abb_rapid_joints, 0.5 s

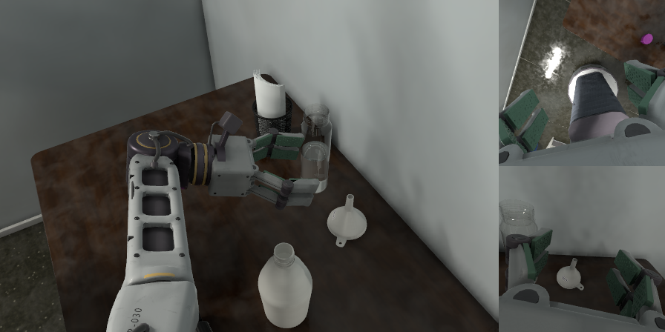R joints 64 69 -80 101 5 -90 -77, 635 -594 169, 45 -85 -28, -89 -46 0, 88. L joints 126 15 -91 77 -57 106 -114, 507 -19 492, 0 0 -100, 0 -100 0, 112. Torso joints 203. Camera 145 -721 711, 63 28 -72, 33 -94 -8
T_ROB_R: MoveAbsJ [63.6,69.3,-79.8,100.6,4.8,-90.3,-76.6], vmax, fine, tool0;
T_ROB_R: g_MoveTo 88.3;
T_ROB_L: MoveAbsJ [126.5,15.4,-91.1,76.7,-57.1,105.6,-114.4], vmax, fine, tool0;
T_ROB_L: g_MoveTo 112.0;
Set_torso [203.4];

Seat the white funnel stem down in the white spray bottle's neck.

T_ROB_R: MoveAbsJ [58.3,64.9,-82.0,90.5,0.4,-83.7,-70.2], vmax, fine, tool0;
